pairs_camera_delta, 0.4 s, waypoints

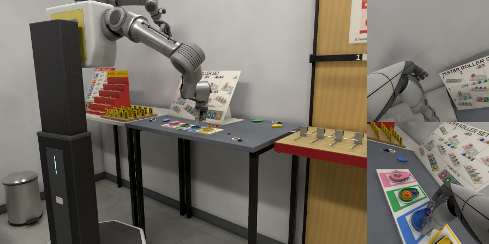R 75 19 1567, -9 97 21, 18 -19 96, 12, tips 17 32 123, 18 71 123, 7 49 67, -11 46 60. L -117 -525 1896, 2 98 19, -51 18 -84, 104, tips 9 10 133, 25 -112 135, 7 -113 135, -11 -113 131. Base. Camera 1196, -3 -98 -19

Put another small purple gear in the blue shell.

R: position x=+0 y=-4 z=-1 rotation rx=-0.1 ry=+0.0 rz=+0.0 grip=+1 thumb thumb_x=+0 thumb_y=+0 thumb_z=+0 index index_x=+0 index_y=+2 index_z=+1 middle middle_x=+0 middle_y=-1 middle_z=+1 ring ring_x=+0 ring_y=-1 ring_z=+1 | L: position x=+0 y=+0 z=+0 | base forward=+0 left=+0 turn_left=+0.0
